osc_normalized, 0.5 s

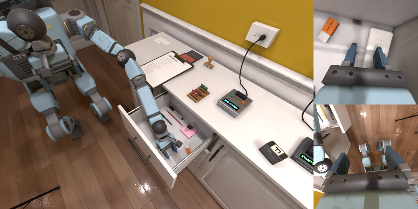R 586 65 486, 0 0 -100, 0 -100 0, 94. L 902 316 36, 57 0 -82, 0 -100 1, 46. Camera 1096 89 818, -50 37 -78, 61 79 -2

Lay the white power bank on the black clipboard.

[0.000, 0.000, 0.000, 0.000, 0.000, 0.000, -1.00, -0.146, 0.166, -0.003, 0.012, 0.120, -0.010, 0.03]
